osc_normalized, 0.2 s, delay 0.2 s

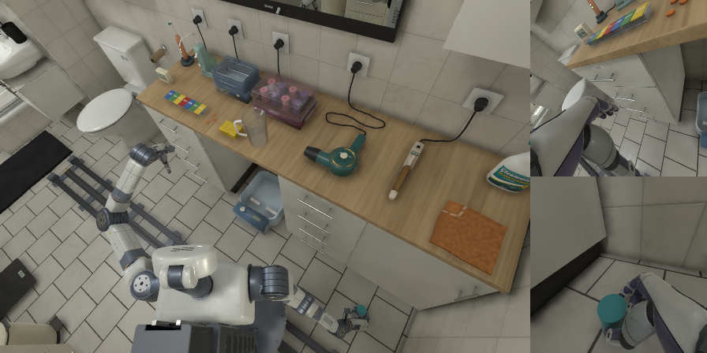R 27 -628 67, 60 -29 -74, -43 -90 0, 32, tips 15 13 124, 15 78 125, 6 44 72, -10 40 64, -21 39 58. L 615 253 789, 0 0 -100, -98 -21 0, 96, tips 15 12 123, 21 -106 124, 4 -106 125, -13 -107 122, -28 -104 102. Base. Camera -94 -319 1756, 52 11 -85, -1 -99 -13

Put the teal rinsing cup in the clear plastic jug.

[0.000, 0.004, 0.028, 0.000, 0.000, 0.000, 0.65, 0.000, 0.007, -0.001, 0.000, -0.011, -0.001, 0.000, -0.001, -0.006, 0.000, 0.000, -0.010, -0.002, 0.003, -0.007, 0.000, 0.000, 0.000, 0.000, 0.000, 0.000, -1.00, 0.000, 0.000, 0.000, 0.000, 0.000, 0.000, 0.000, 0.000, 0.000, 0.000, 0.000, 0.000, 0.000, 0.000, 0.000, 0.000, 0.000, 0.000]
